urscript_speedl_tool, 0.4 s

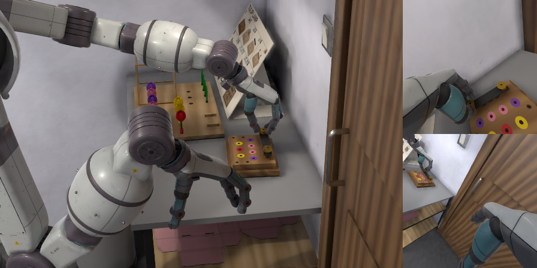R -15 811 1117, 0 100 0, 91 0 42, 119, tips 21 -13 152, 30 130 154, 6 130 155. L 152 983 1779, 0 100 1, -100 0 -4, 12, tips 22 -43 152, 34 -76 154, 8 -75 154. Base. Camera 1068, -2 49 87, 100 3 0

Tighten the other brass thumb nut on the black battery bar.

speedl(in_tool([0.000, 0.000, 0.000, 0.00, 0.00, 0.00]), a=5) # right
rq_move(0) # right
set_thumb([0.000, 0.000, 0.000]) # right
set_index([0.000, 0.000, 0.000]) # right
set_middle([0.000, 0.000, 0.000]) # right
speedl(in_tool([-0.005, -0.003, -0.001, 0.02, 0.00, 1.07]), a=5) # left
rq_move(255) # left
set_thumb([0.000, 0.000, 0.000]) # left
set_index([0.000, 0.000, 0.000]) # left
set_middle([0.000, 0.000, 0.002]) # left
set_base([0.000, 0.000, 0.000])
